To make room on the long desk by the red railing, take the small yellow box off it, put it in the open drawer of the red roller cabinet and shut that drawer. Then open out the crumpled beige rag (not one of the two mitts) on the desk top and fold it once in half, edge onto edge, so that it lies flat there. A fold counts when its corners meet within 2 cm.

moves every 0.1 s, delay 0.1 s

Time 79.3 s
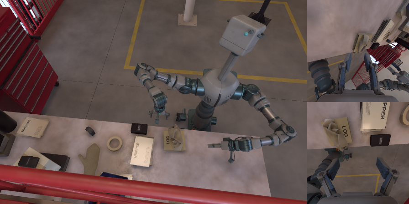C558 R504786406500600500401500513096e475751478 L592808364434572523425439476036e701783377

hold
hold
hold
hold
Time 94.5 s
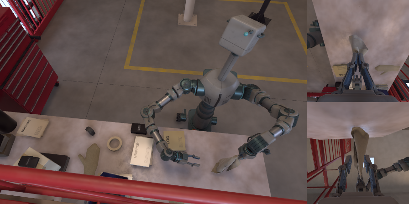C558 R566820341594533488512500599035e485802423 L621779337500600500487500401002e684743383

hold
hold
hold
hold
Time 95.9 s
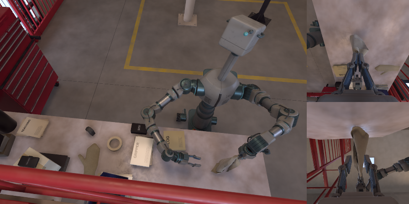C558 R568820341594532489512500599035e486801421 L621779337500600500487500401002e684743383

R535501487500498498500
R539502485500498498492
R538501486
R532500489499499499500
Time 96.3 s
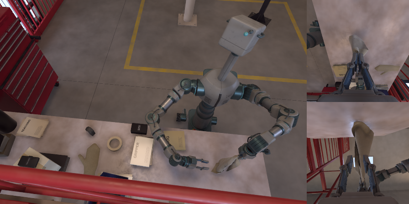C558 R582821335595530492509499600030e495804412 L621779337500600500487500401002e684743383

R523500492499499499500
R515500495
hold
R502498501
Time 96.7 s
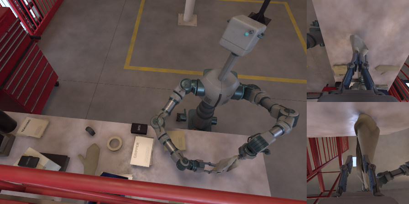C558 R592822330595529493507500600030e502805405 L621779337500600500487500401002e684743383

hold
hold
hold
hold
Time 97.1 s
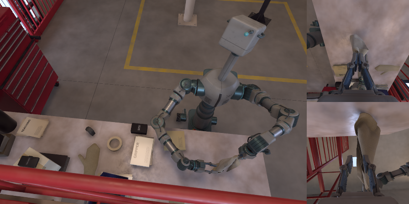C558 R593822330595529493507500600030e502805405 L621779337500600500487500401002e684743383

R500498501
hold
R500499500
R500499501
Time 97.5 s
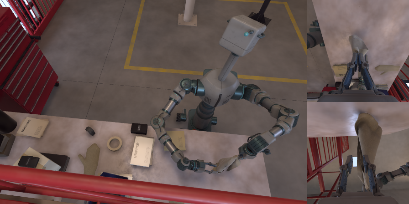C558 R593822330595529493507500600030e502805405 L621779337500600500487500401002e684743383

hold
hold
hold
hold
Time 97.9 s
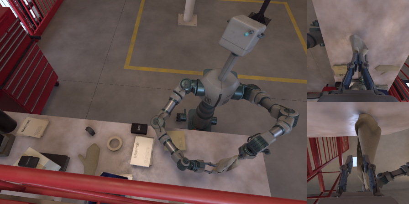C558 R592822330595529493507500600030e502805405 L621779337500600500487500401002e684743383

hold
hold
hold
R507500500497499500503
R514502499493498500496
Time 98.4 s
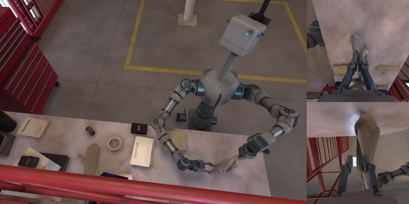C558 R592822330595529493507500600030e502805405 L621779337500600500487500401002e684743383

R521504499489497499500e514506491
R524505499488496499500e516507491
R523504500491497500500
R520503501495499500500 L501498501
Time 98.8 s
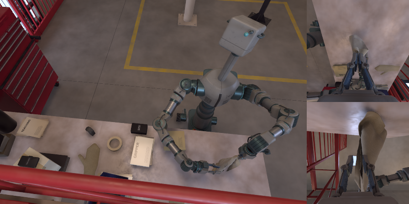C558 R600824329596527493503514599026e507808402 L621779337500600500487500401002e684743383

R517503501
R515503501
R513502501
R511501501
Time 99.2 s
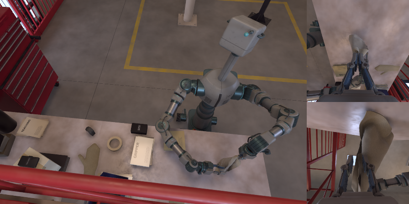C558 R608826329596527493502518598026e511809400 L621779337500600500487500401002e684743383

R506500501
hold
hold
hold
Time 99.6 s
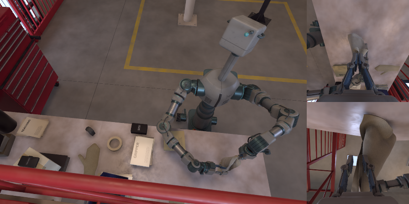C558 R610827329596527493502518598026e513810400 L621779337500600500487500401002e684743383

hold
hold
hold
hold
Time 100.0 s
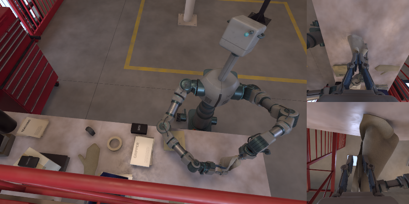C558 R610827329596527493502518598026e513810400 L621779337500600500487500401002e684743383

hold
hold
hold
hold
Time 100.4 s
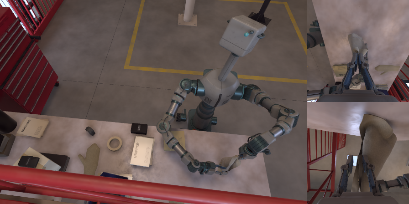C558 R610827329596527493502518598026e513810400 L621779337500600500487500401002e684743383

hold
hold
R499498501500498500500
R497497501501496500500
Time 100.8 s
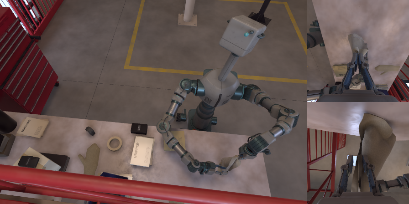C558 R610827329596527493502518598026e513810400 L621779337500600500487500401002e684743383

R495497501501494499500
R492496501501491499500
R491496500501490499500
R491496500502489499503
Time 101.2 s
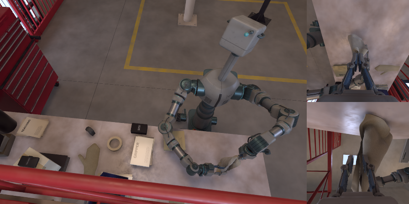C558 R607826329597526504491516598026e516810398 L621779337500600500487500401002e684743383

R492497499502487499500
R494497498502486499496
R497498498502486499500
R499498498502487499500
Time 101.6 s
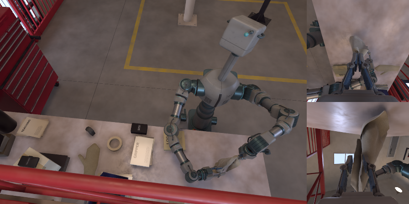C558 R604826327594523523473514595027e526808393 L621779337500600500487500401002e684743383

R500498499501490499500
R500498502500493500500e564483489
R500498505500496500500e549487494
Re525493498
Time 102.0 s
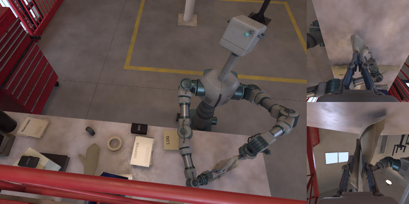C558 R603825326591521535462513591022e548802387 L621779337500600500487500401002e684743383

R501498506
hold
hold
hold
hold
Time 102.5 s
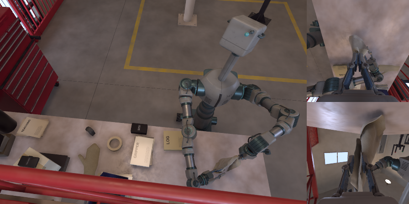C558 R604825326591521536461513591022e554800386 L621779337500600500487500401002e684743383

hold
hold
hold
hold
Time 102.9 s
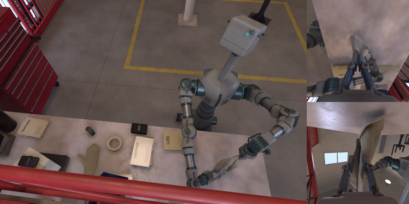C558 R604825326591521536461513591022e554800386 L621779337500600500487500401002e684743383

hold
hold
hold
hold
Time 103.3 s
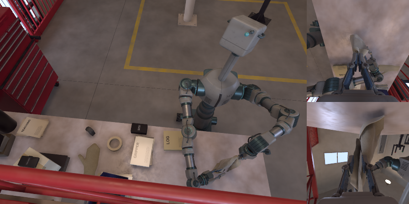C558 R604825326591521536461513591022e554800386 L621779337500600500487500401002e684743383

hold
hold
hold
hold
